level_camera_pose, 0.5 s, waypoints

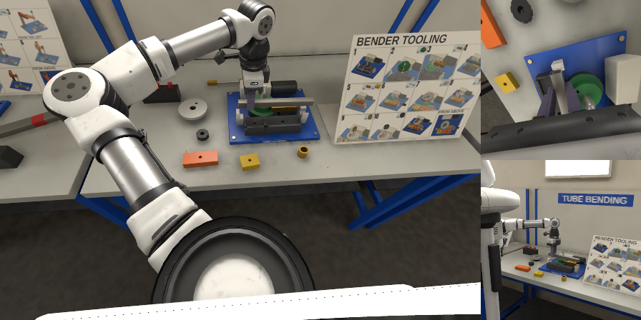R 29 414 488, -2 100 0, -6 0 100, 20. Base. Head -4 56. Camera 514, 0 83 56, 100 0 0
R507603372498600500494500600020 B500500500 E500500

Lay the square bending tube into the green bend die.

R510606373500600500493500600008
